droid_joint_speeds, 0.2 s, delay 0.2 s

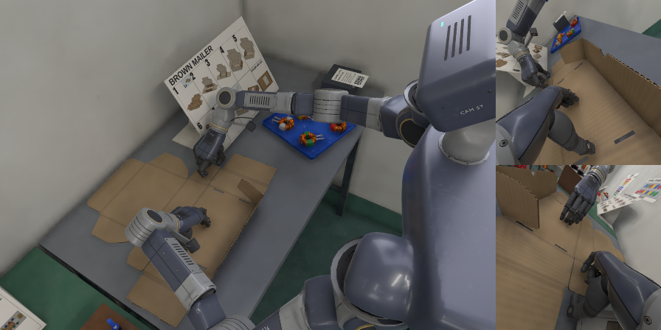R joints 21 65 -65 31 101 -73 -86, 625 -136 0, 3 12 -99, 14 98 12, 29, tips 16 17 107, 16 77 108, 6 43 74, -10 40 66, -22 39 59. L joints 27 51 -54 64 75 -85 -71, 531 99 15, 1 -1 -100, 3 100 -1, 89, tips 15 6 124, 21 -98 125, 3 -98 124, -12 -99 122, -28 -99 105. Torso joints 560. Base. Camera 105 477 922, 35 -56 -75, -88 -47 -6

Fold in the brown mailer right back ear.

[-0.02, -0.01, 0.00, 0.04, -0.02, 0.03, 0.05, 0.70, 0.000, 0.000, 0.000, 0.000, 0.000, 0.000, 0.000, 0.000, 0.000, 0.000, 0.000, 0.000, 0.000, 0.000, 0.000, 0.00, 0.00, 0.00, 0.00, 0.00, 0.00, 0.00, 0.09, 0.000, 0.000, 0.000, 0.000, 0.000, 0.000, 0.000, 0.000, 0.000, 0.000, 0.000, 0.000, 0.000, 0.000, 0.000, 0.000, 0.001, -0.001, 0.00]
